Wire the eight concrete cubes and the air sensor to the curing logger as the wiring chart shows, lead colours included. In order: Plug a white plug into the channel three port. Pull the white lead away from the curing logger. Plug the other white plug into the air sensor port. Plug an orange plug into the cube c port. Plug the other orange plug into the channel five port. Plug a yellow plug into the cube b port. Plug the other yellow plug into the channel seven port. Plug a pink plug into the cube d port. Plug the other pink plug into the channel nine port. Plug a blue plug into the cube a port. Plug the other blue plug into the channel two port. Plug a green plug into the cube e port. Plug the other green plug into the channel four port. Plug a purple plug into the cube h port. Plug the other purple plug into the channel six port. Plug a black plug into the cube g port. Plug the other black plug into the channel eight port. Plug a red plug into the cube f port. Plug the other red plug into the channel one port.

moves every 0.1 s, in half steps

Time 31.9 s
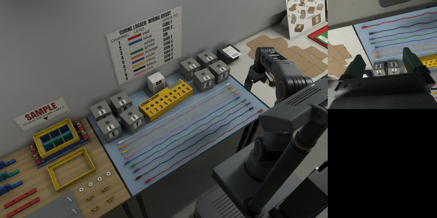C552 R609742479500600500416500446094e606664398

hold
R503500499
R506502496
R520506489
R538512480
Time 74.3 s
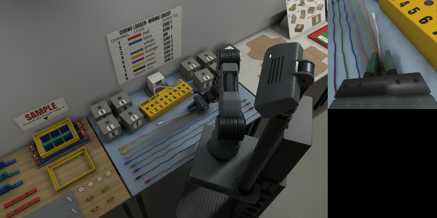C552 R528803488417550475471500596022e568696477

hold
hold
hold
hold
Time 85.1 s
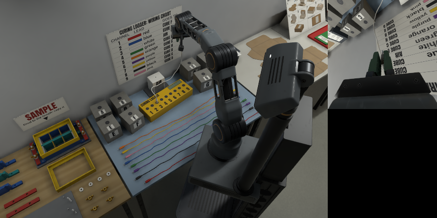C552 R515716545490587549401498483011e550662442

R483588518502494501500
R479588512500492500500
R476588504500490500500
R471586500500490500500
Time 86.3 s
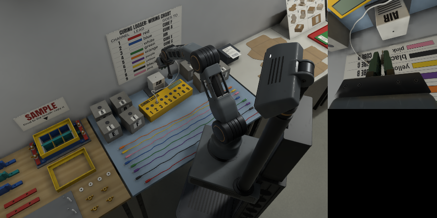C552 R489762541476587544411499454011e536676455

R462538487500488500500
R473534492500490500500
R480530495
R485526495500496500500
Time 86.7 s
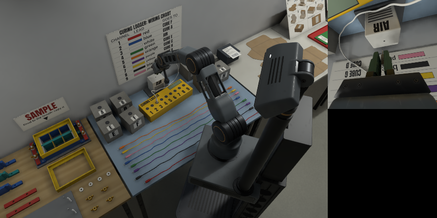C552 R482770539473587542415498448011e533680458

R489520495500496500500
R493514497
R496508498
hold
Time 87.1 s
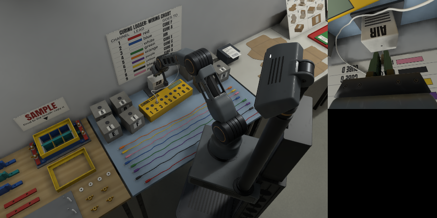C552 R480773538472587542416498447011e531681459

R500502500500498500500
hold
hold
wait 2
R500502500
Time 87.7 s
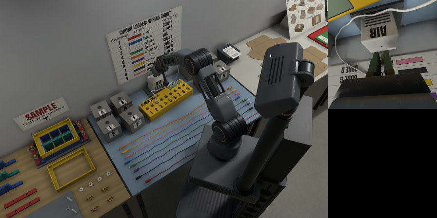C552 R480773538472587541416498446011e531682459

R500504500
R500506500501500498500
R500510500
R501512498501500498500
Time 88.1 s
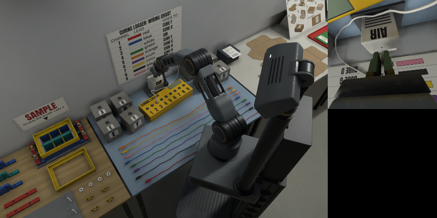C552 R480775538472587542416499446011e531682459

R500512500
R500510500
R500510500
R503510499
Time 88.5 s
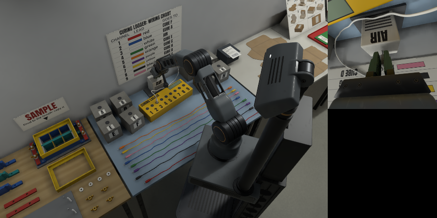C552 R480777538473587542416500446011e530683460

R500510500
R500512500
R500512500
R500512500
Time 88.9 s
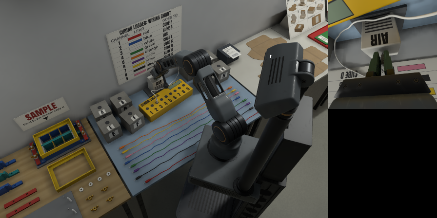C552 R480778538473586542416500446011e530684460

R500514500
R500516500
R500516500
R500518500
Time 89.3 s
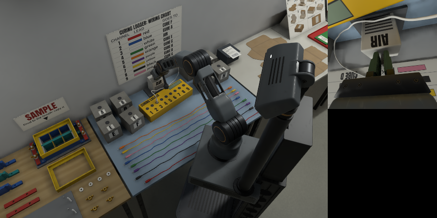C552 R480779538472586543416500446011e530685460

hold
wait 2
R500512500
R500514500497500497500
R500516500495500496500
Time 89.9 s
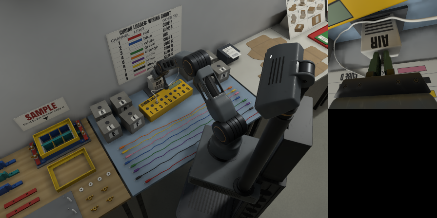C552 R480780538473586543416500446011e530685461

R502518501
hold
hold
R502514501
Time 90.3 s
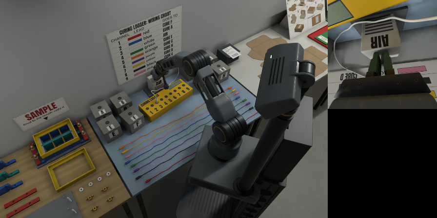C552 R480780538473586542416500446011e530685461

R502508501
R502504501498502499500
R502500501500502500500
R502496501
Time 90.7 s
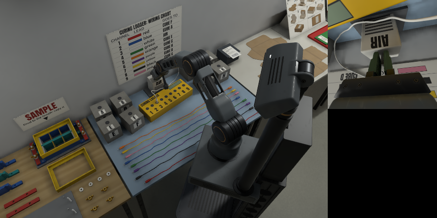C552 R480780538473587542416500446011e530685461

R502494501
R502494501500500500500
hold
hold
R502498501
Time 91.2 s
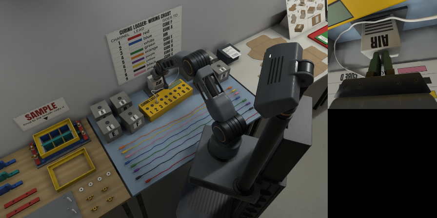C552 R480780538473587542416500446011e530685461

R502500501502500501515
R502500501500500500510
R500500500
hold
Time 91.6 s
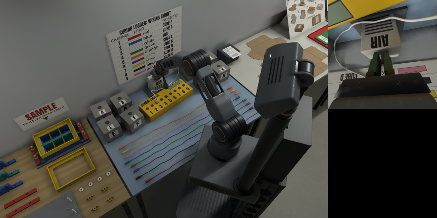C552 R480780538473587542416500446011e530685461

hold
hold
hold
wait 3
R501498498
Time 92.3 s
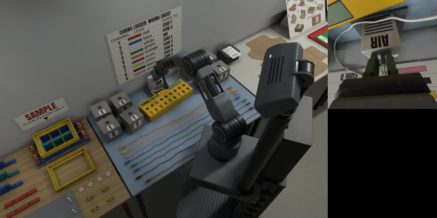C552 R480780538473587542416500446021e530685461

R502494496
R503484495
R504474491
R506464487
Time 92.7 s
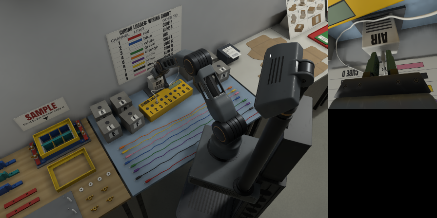C552 R481776537473587542416500446021e531682459

R508458484499502502500
R498458475496504505500
R485460465491508509500
R471464454487512514500
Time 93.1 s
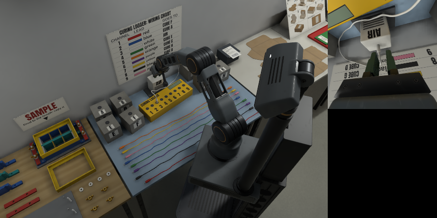C552 R480767531470587540414493450021e533676454

R460470444481514518500
R453474439477514520500
R452478436475516521500
R453480434475516521500
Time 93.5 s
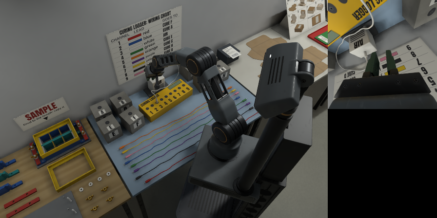C552 R470762518461587529411473463021e533672448

R453482434473514521500
R454486433472514518500
R455488431472514518500
R457492430470514517500
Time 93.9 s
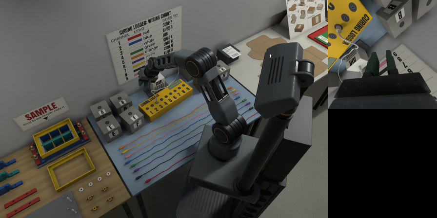C552 R460759503452586517413455479021e532669443

R459494431470512517500
R460496429469512514500
R462498430467512514500
R464498429468512512500
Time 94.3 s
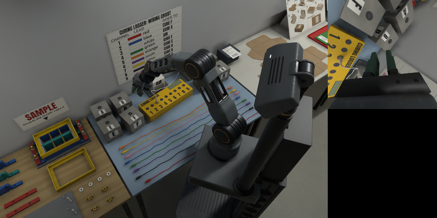C552 R452758488444583502417444499021e530668440

R467500432468514512500
R467502432468514512500
R469504433466512511500
R471504434467512509500
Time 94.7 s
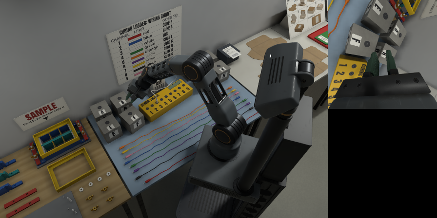C552 R445759474437577489423440521021e528668437

R473504435468512507500
R476508436466512507500
R476510436464512506504
R479510440467514505500
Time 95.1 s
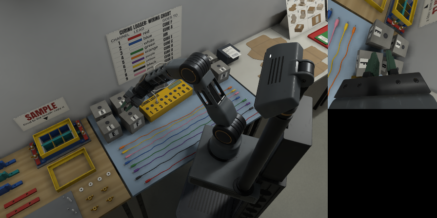C552 R439760461432570478429444542021e525669435

R479512440468514503500
R482516443468514503500
R484520444466514502504
R487522446467514500497
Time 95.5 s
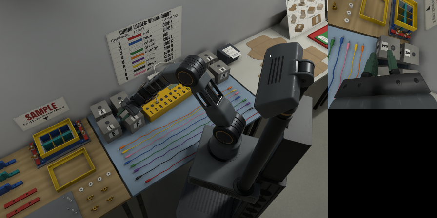C552 R436764448428562469435456562025e522671434

R488522448467516500500
R490526449468516498500
R490528449469516497507
R494532451469518497500
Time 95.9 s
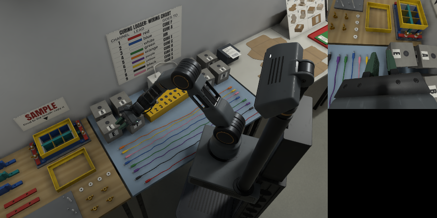C552 R433769438425556464443473578022e517673432

R497536454469518495500
R499540460471518496500
R501544463472518494500
R502548472477516494500
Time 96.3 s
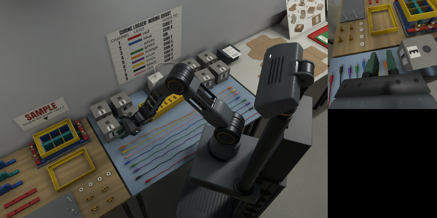C552 R433778429422551463454493588022e511678431

R499550482483512494500
R496554494490506498500
R494558504496504498500
R493560510498502499500
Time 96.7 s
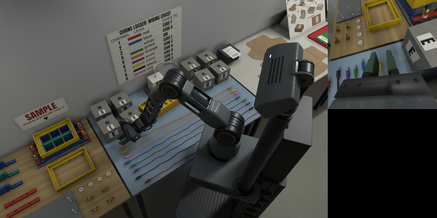C552 R432790428421550464458500591022e504686432

R492556512
R493548510
R494538508
R497524505
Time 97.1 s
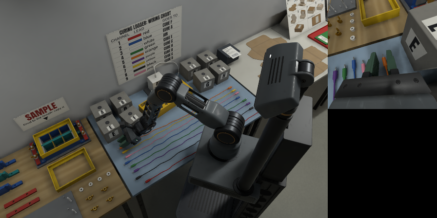C552 R431800430421550464458500591022e500695435

R498512504
hold
R501500498
hold
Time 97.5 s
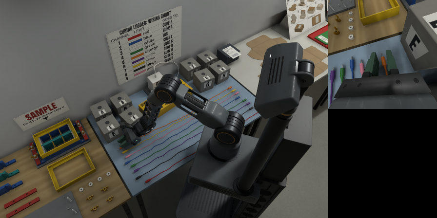C552 R431800430421550464458500591022e499697436

hold
R499502502
R501504503
R502510501
R503514499
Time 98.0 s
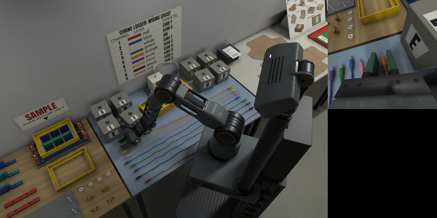C552 R431801431421550464458500591022e499698436

R503516499500498500500
R502516501
R502514501
R500510500
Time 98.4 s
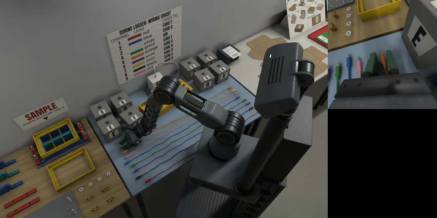C552 R431805431422550463457500590022e498700437

R500506500
hold
hold
R500500500500500500478
hold
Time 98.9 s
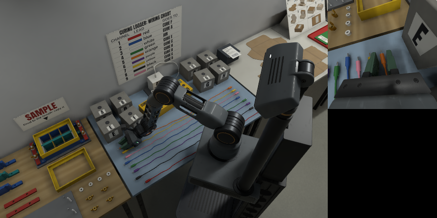C552 R431805431422550463457500590022e498701437

hold
hold
hold
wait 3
R501498498
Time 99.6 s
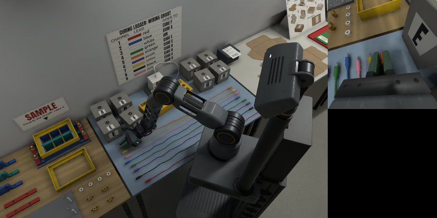C552 R431805431422550463457500590011e498701437

R501494498
R502484496
R504472495
R507454494
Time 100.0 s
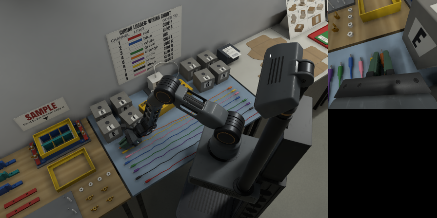C552 R432802430422550463457500590011e499698436

R510440493
R512430499500498500500
R515422507500496500500
R519416515502494501500
